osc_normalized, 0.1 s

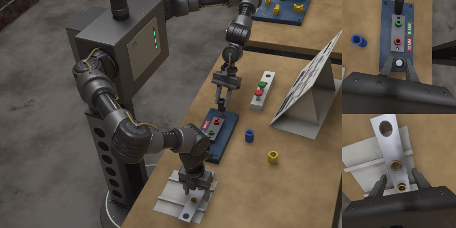R 477 -306 28, 0 0 -100, 100 4 0, 68. L 398 110 107, -5 -47 -88, -100 9 0, 32. Base. Camera 967 -1171 1304, -41 63 -66, 88 47 -10

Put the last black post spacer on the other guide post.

[0.000, 0.000, 0.000, 0.000, 0.000, 0.000, -0.24, 0.001, -0.001, -0.053, 0.000, 0.000, 0.000, 0.53, 0.000, 0.000, 0.000]
